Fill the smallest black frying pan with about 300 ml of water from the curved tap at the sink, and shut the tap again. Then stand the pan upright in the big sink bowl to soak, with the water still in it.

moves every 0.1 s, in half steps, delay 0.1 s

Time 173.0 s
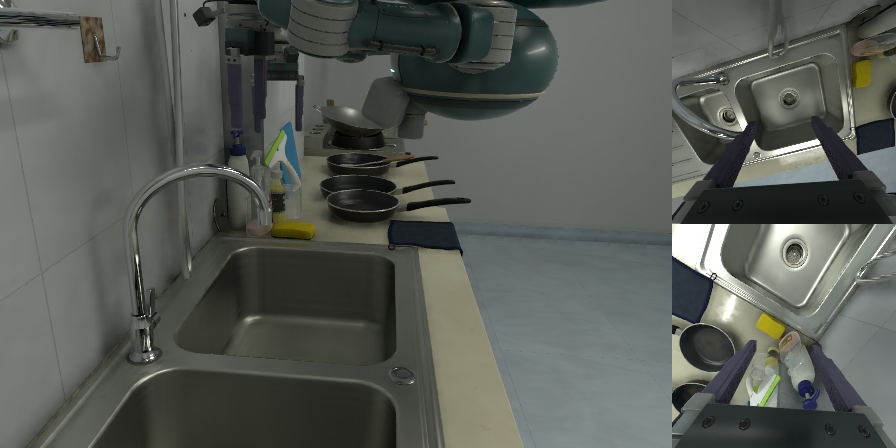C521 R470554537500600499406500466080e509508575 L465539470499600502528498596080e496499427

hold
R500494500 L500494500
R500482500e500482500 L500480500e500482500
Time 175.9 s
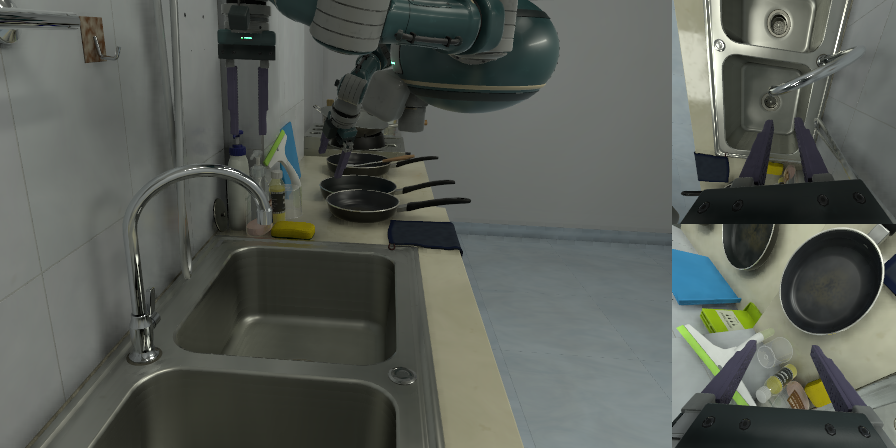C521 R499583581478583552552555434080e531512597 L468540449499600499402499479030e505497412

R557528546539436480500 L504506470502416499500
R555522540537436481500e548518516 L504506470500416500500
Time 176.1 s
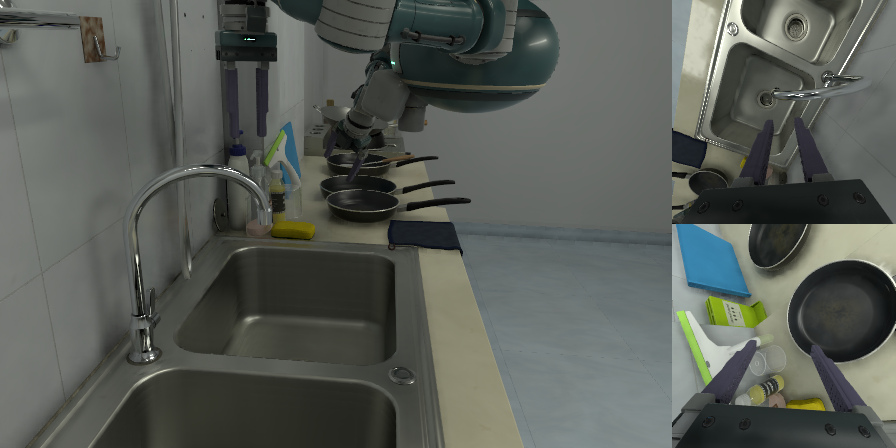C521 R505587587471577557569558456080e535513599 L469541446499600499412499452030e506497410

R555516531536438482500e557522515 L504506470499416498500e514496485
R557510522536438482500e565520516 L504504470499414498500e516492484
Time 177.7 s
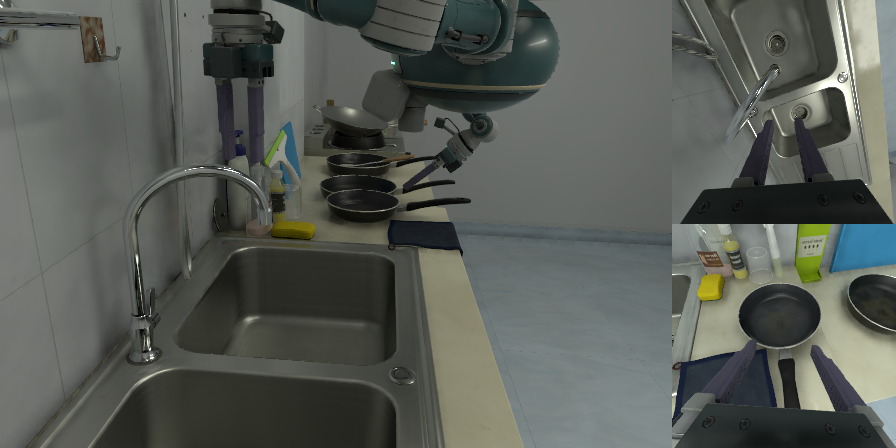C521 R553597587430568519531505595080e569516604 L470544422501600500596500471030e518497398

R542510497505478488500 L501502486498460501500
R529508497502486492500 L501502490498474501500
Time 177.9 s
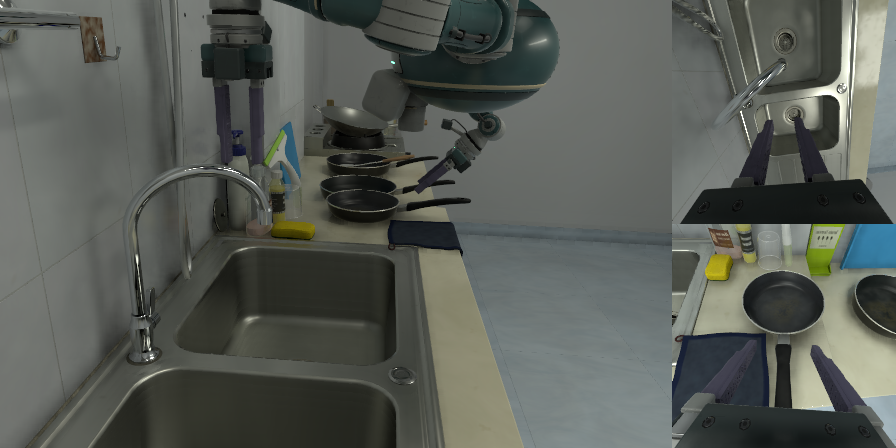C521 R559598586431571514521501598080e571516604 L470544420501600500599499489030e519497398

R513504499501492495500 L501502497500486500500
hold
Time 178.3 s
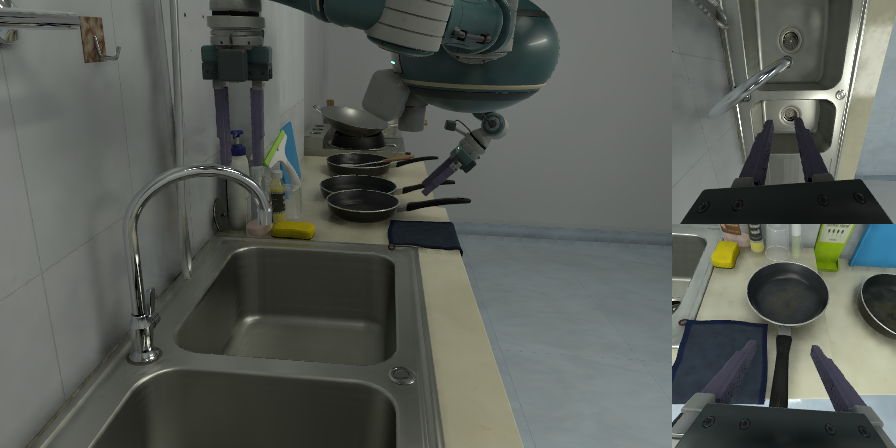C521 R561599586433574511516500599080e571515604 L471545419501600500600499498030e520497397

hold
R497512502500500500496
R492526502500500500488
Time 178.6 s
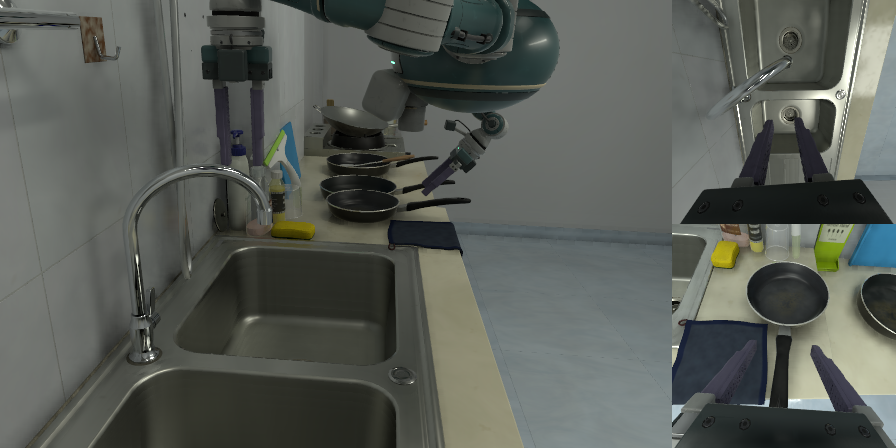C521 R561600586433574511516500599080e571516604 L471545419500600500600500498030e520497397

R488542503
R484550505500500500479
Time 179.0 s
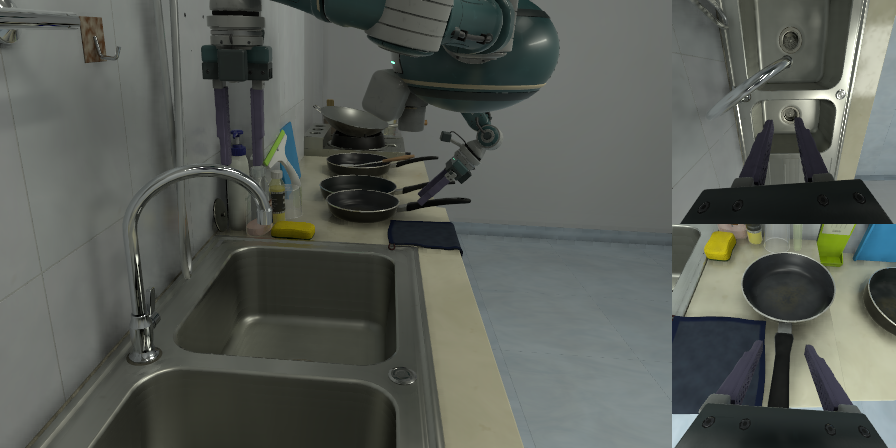C521 R558608587433573511516500599059e571520602 L471545419500600500600500498030e520497397

R488544503
R490532503
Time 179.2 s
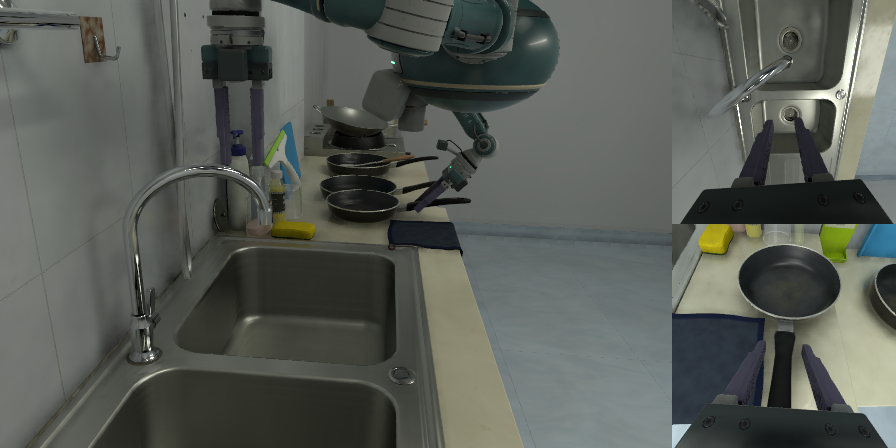C521 R557614587432573511516500599052e570526600 L471545419500600500600500498030e520497397

R497516502
R498506501
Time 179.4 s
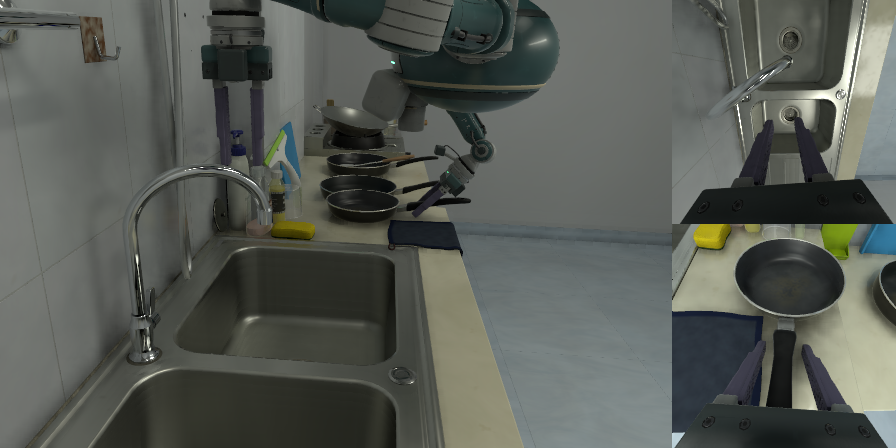C521 R556616587433573511516500599052e570527599 L471545419500600500600500498030e520497397

hold
R500500500500500500460
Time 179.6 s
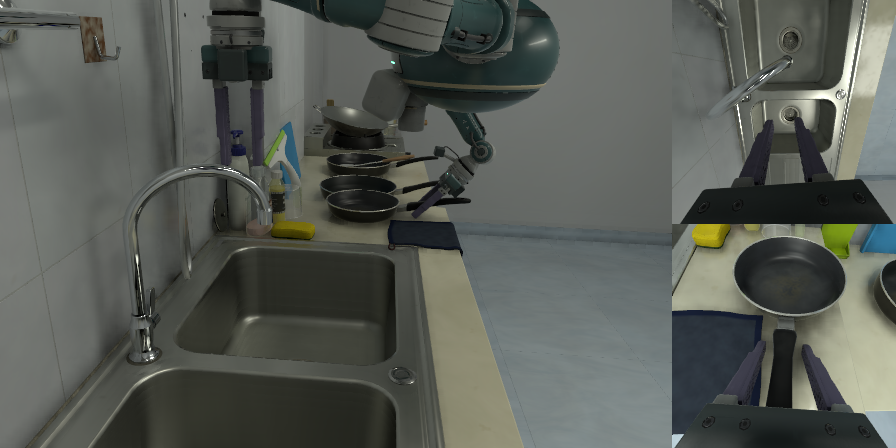C521 R556616587433573511516500599052e570527599 L471545419500600500600500498030e520497397

R500500500500500500460
R500500500500500500460
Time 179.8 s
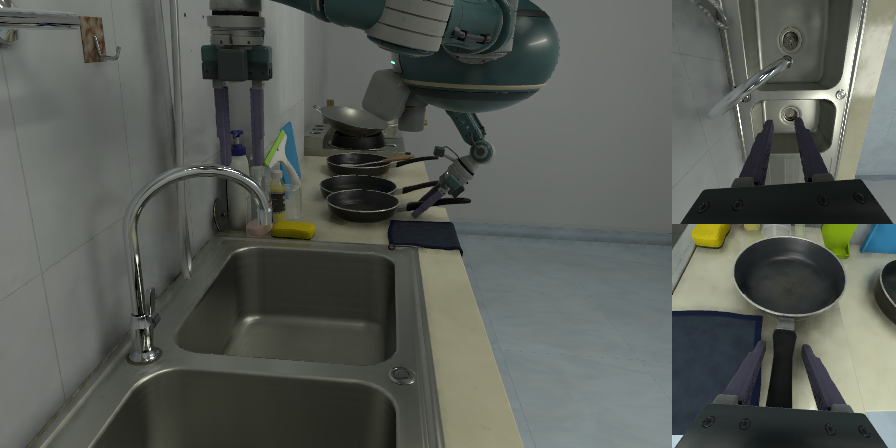C521 R556616587433573511516500599050e570527599 L471545419500600500600500498030e520497397

R500500500502500499460
R500500500500500500460
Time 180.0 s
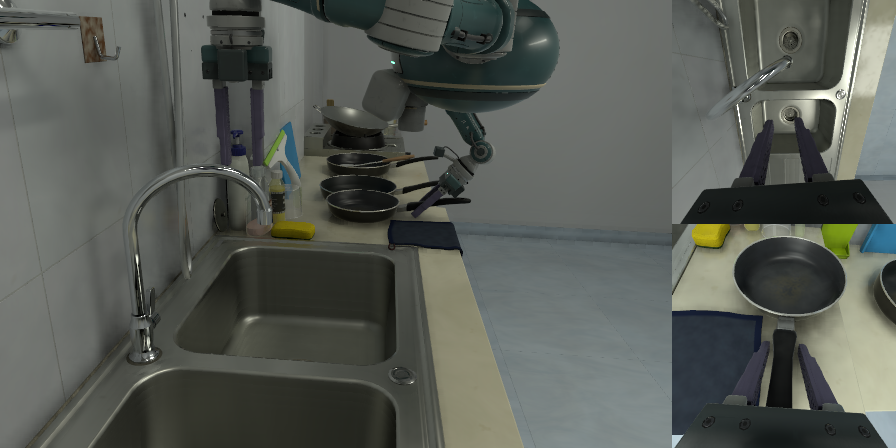C521 R556616587433573511516500599036e570527599 L471545419500600500600500498030e520497397

R500500500500500500500
hold
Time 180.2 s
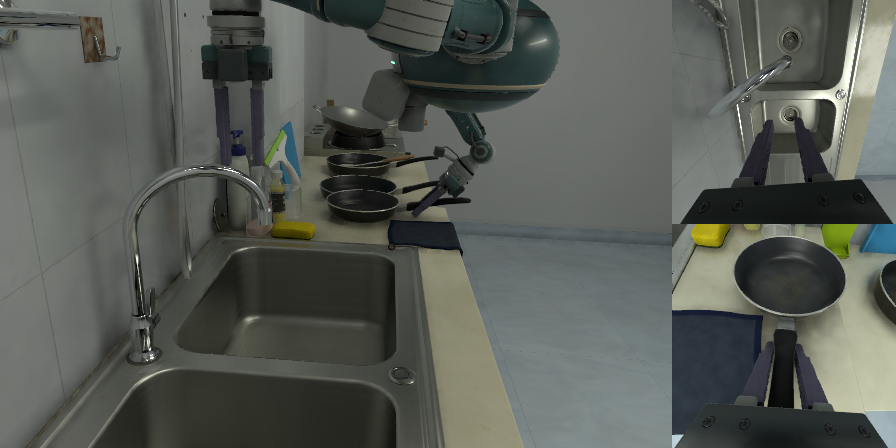C521 R556616587433573511516500599028e570527599 L471545419500600500600500498030e520497397

hold
R500498500
R500490500
R500478500
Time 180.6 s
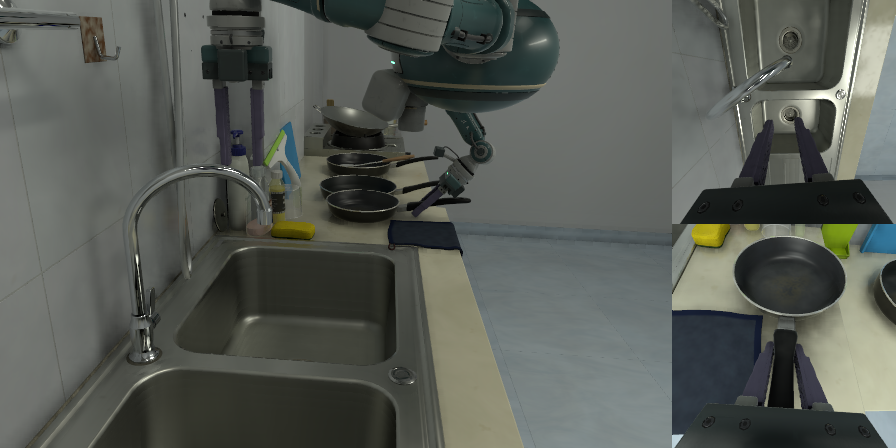C521 R556616587433573511516500599028e570526600 L471545419500600500600500498030e520497397

R500466500501500502500
R498456501500500504500
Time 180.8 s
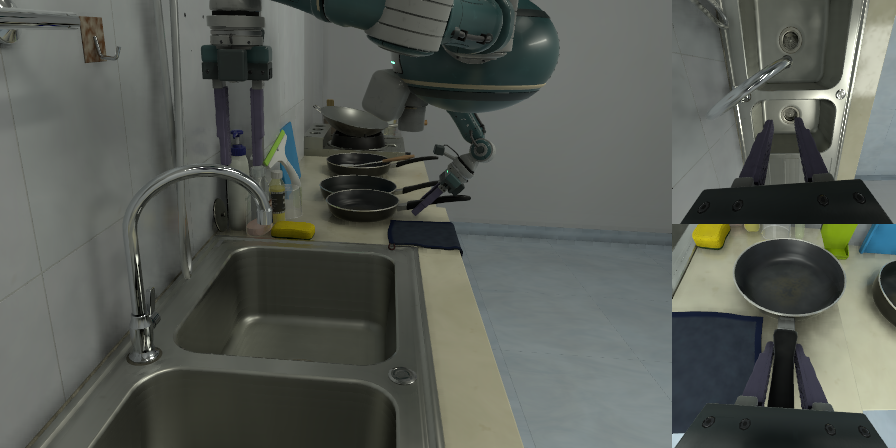C521 R556614587434574511516500599028e570524601 L471545419500600500600500498030e520497397

R498450501500500507500
R498452501501500506500
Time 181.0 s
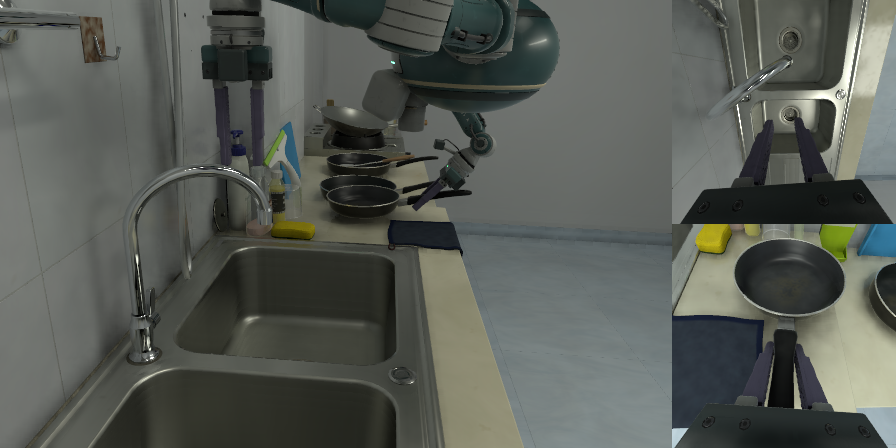C521 R556611587434574511516500599028e570522602 L471545419500600500600500498030e520497397

R498462501501500506500
R498472501
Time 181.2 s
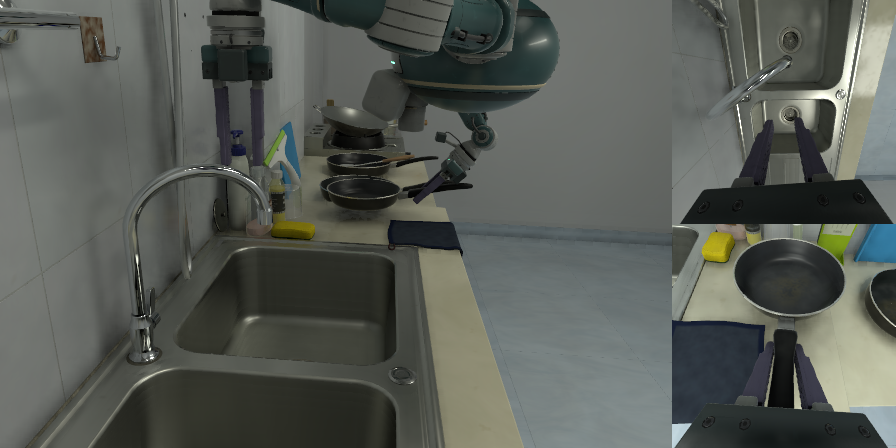C521 R556605587433573511516500599028e570517603 L471545419500600500600500498030e520497397

R500484500
R498492501
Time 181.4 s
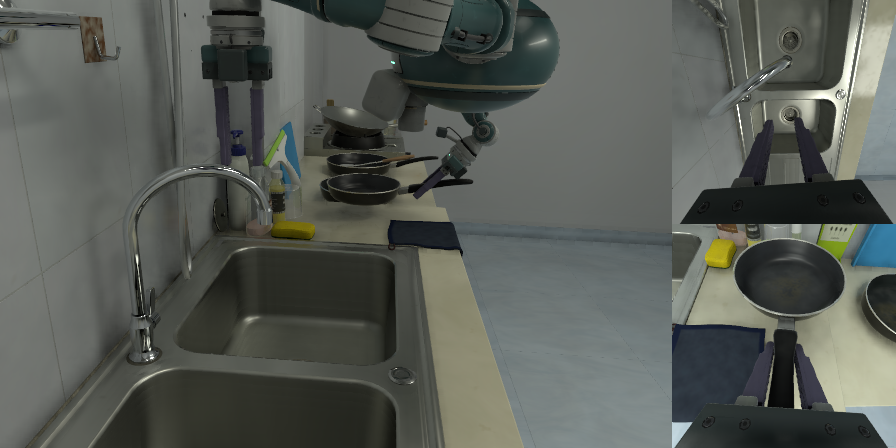C521 R556603587432573511516500599028e571516604 L471545419500600500600500498030e520497397

hold
R498498501500500504500
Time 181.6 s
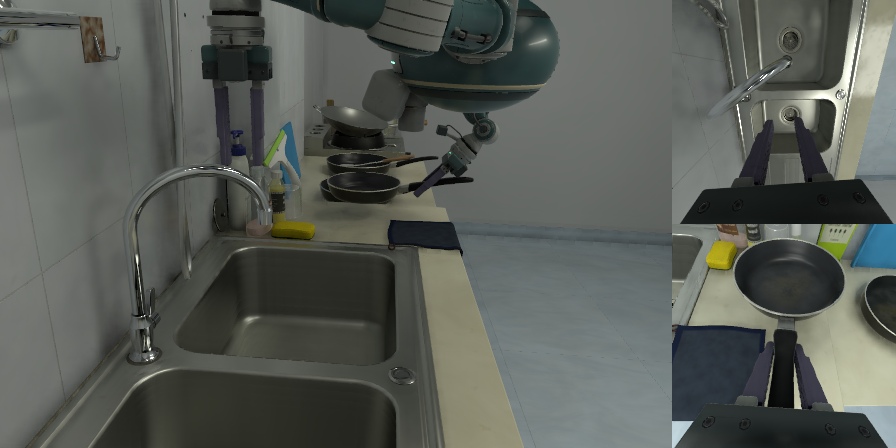C521 R556603587432573511516500599028e571516604 L471545419500600500600500498030e520497397

R498498501501500506500
hold
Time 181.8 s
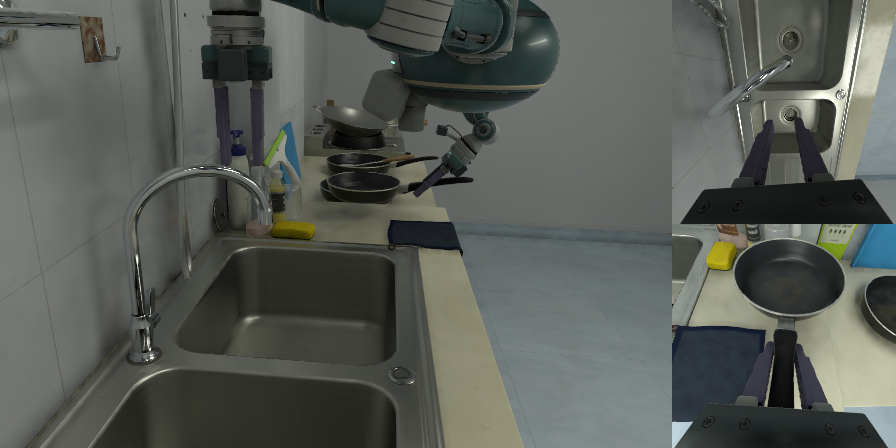C521 R556603587432572511516500599028e571516604 L471545419500600500600500498030e520497397

hold
hold
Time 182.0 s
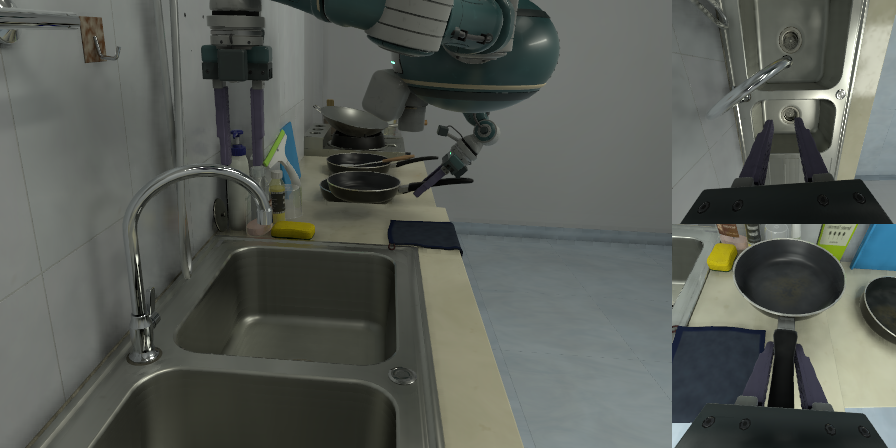C521 R556603587431572511516500599028e571516604 L471545419500600500600500498030e520497397

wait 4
E507496
E529485
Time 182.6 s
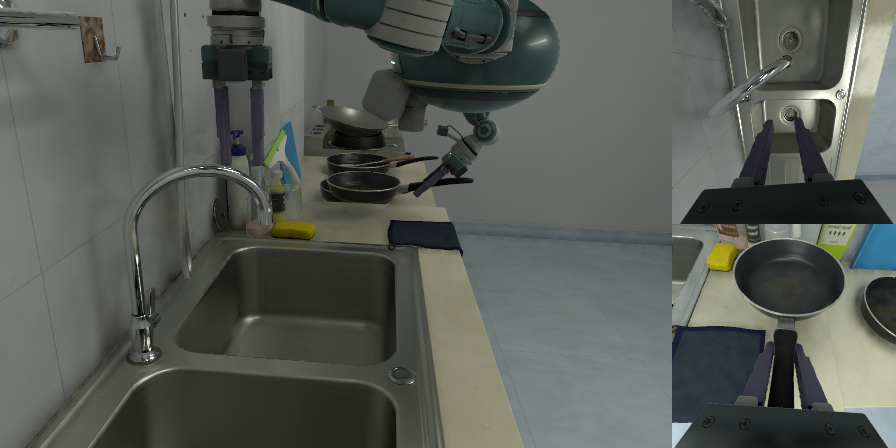C521 R556603587431572511516500599028e571516604 L471545419500600500600500498030e520497397

E561469
E596451
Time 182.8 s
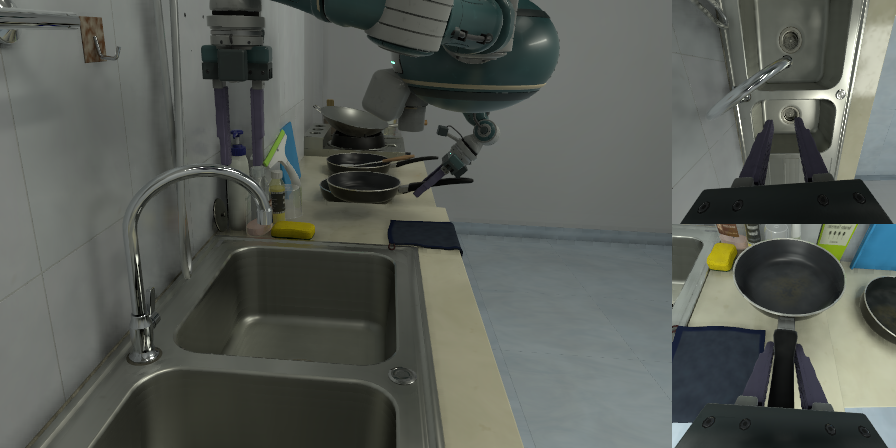C521 R556603587431572511516500599028e571516604 L471545419500600500600500498030e520497397

E624437
E639429
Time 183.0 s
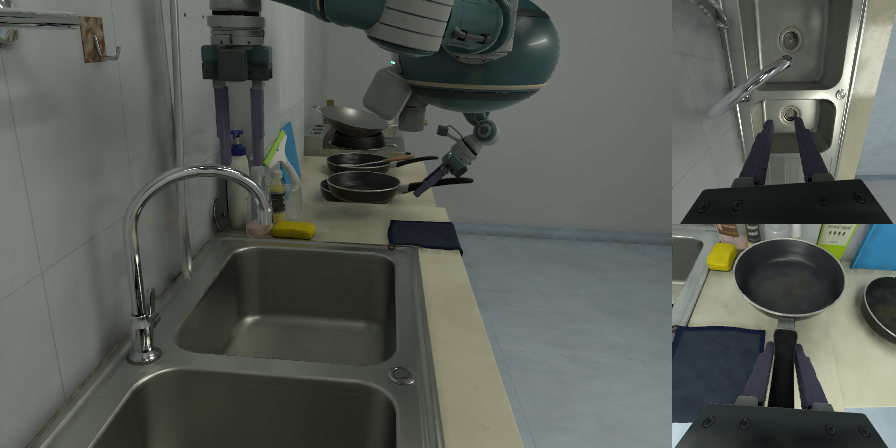C521 R556603587431572511516500599028e571516604 L471545419500600500600500498030e520497397

R498496502501500504500 E639429
E625436
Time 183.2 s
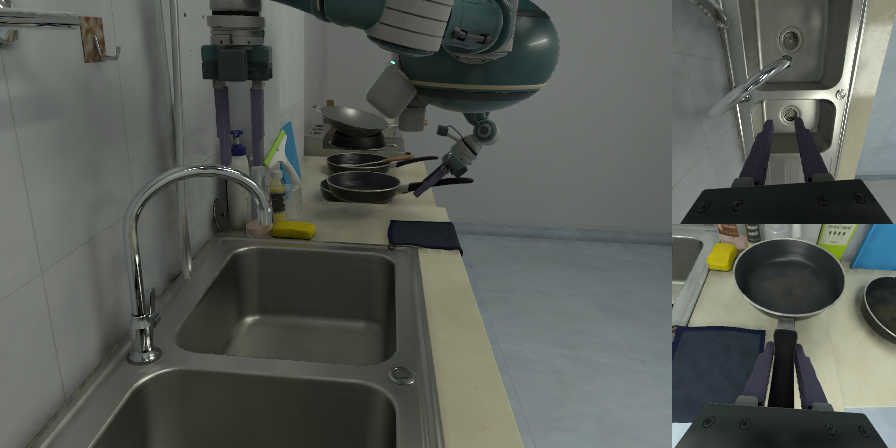C521 R556603587431572511516500599028e571516604 L471545419500600500600500498030e520497397

E599450
R500498500 E562468
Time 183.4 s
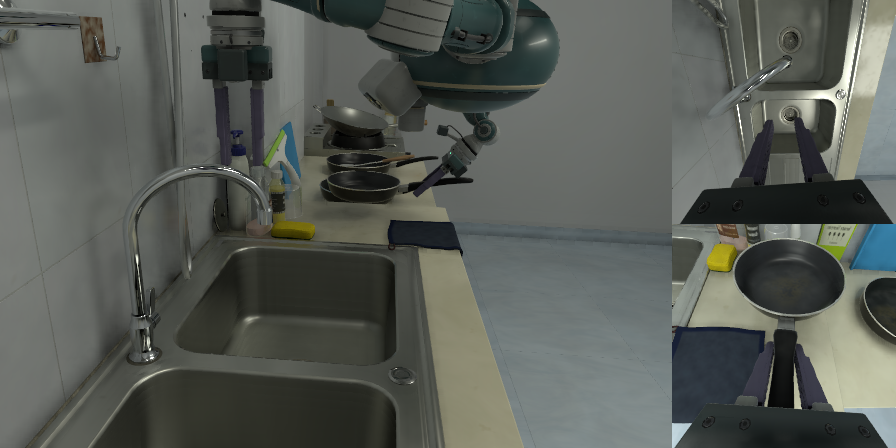C521 R556602587431572511516500599028e571516604 L471545419500600500600500498030e520497397

hold
hold
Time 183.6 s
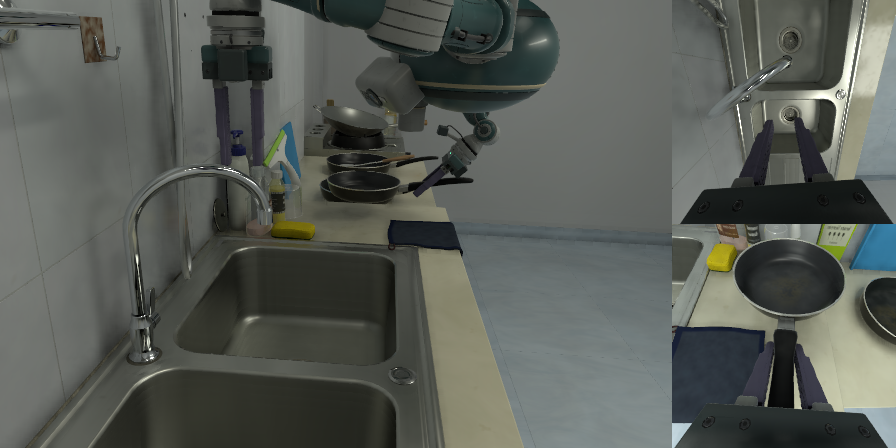C521 R556602587431572511516500599028e571516604 L471545419500600500600500498030e520497397

hold
hold
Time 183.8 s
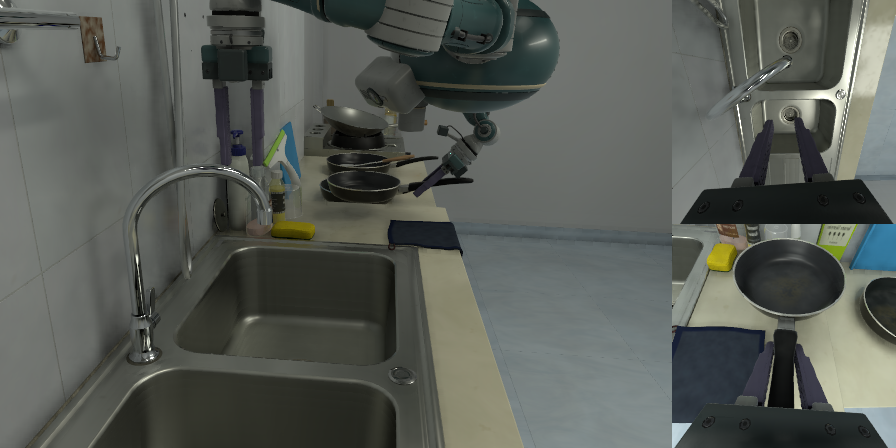C521 R556603587431572511516500599028e571516604 L471545419500600500600500498030e520497397

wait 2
R491498491501496503500 L496500500501498503500
R482498482501490503500 L492502498502496505500
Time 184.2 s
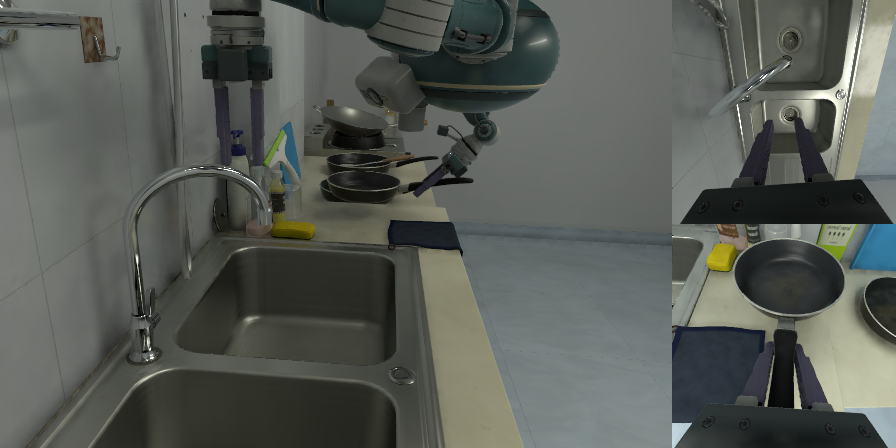C521 R556603587431572511516500599028e571516604 L471545419500600500600500498030e520497397

R471496468500482504500 L487504496505494509500
R466496461500476504500 L481504493507490512500
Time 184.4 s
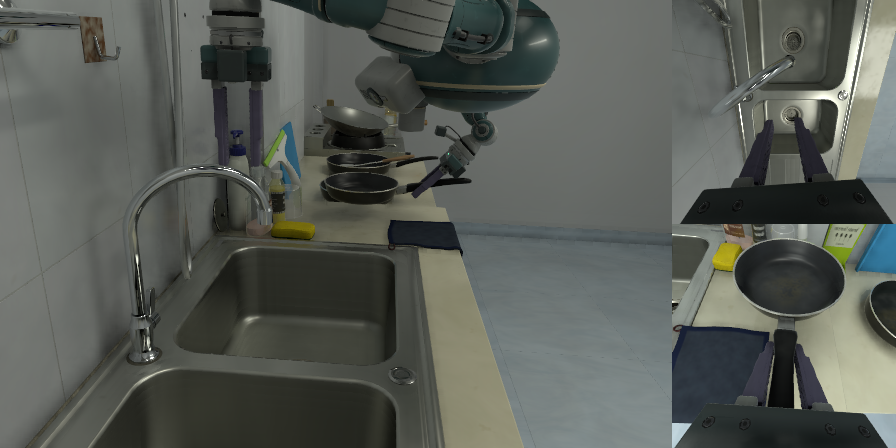C521 R554603585431572508512500599028e570516604 L470545419498600501600502500030e520497397

R457496447500472504500 L476504490508488515500
R449498441502468505500 L471506490510486516500
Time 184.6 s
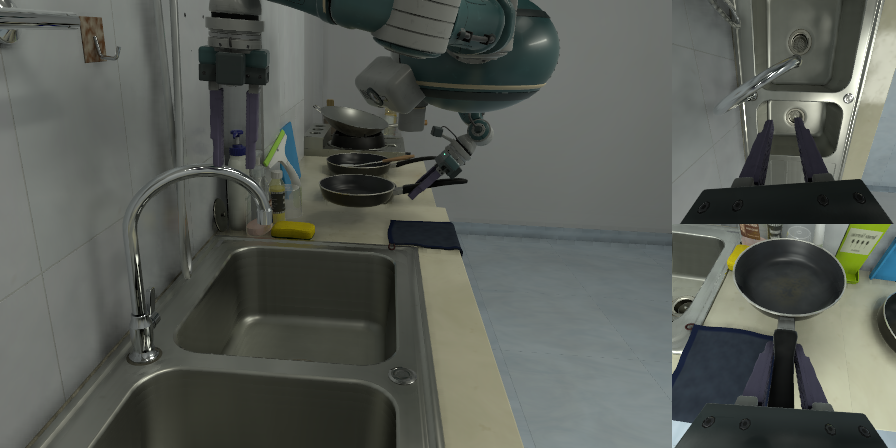C521 R549603579431572499499500600028e569515604 L467545418492600504600508505030e522498396

R443496434502464505500 L470508489512484517500
R441496429500462504500 L470508488511484519500
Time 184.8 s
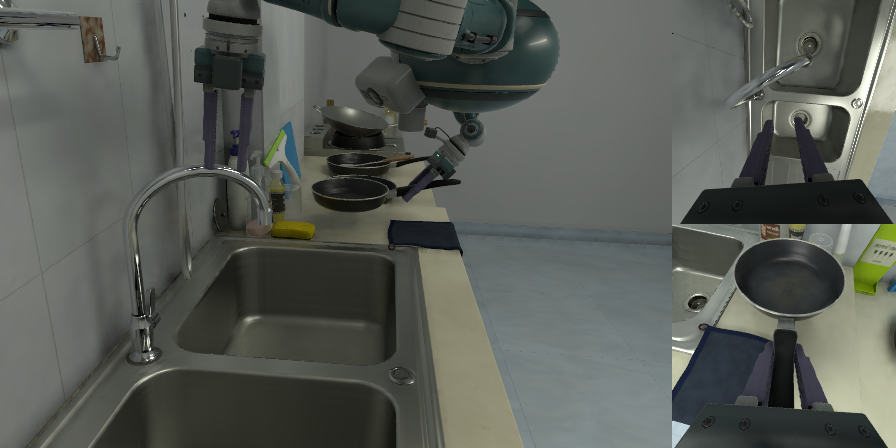C521 R544603572431572491487499599028e568514605 L464546417486599507599513511030e524498395

R441496422500462504500 L470506488511484519500
R440498414500464504500 L470506489511484519500
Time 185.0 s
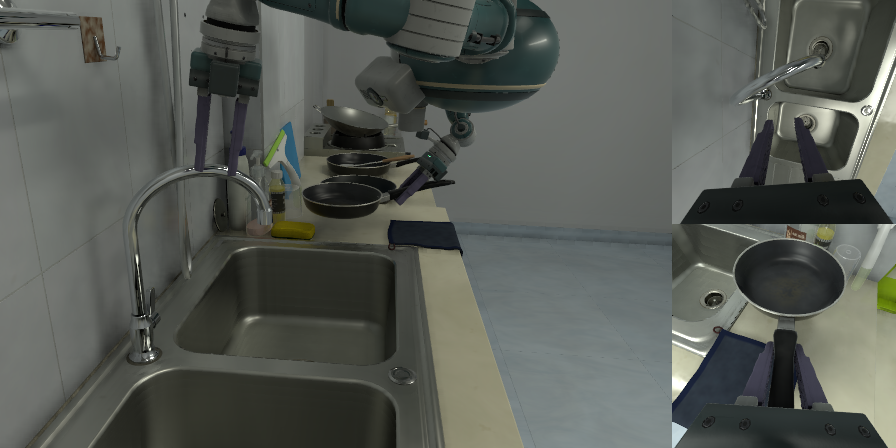C521 R538603565433572482473499596028e567513605 L461547416480597510597519516030e526499394

R438500405498464504500 L470506489511484519500
R438500400497468505500 L470506488511484519500
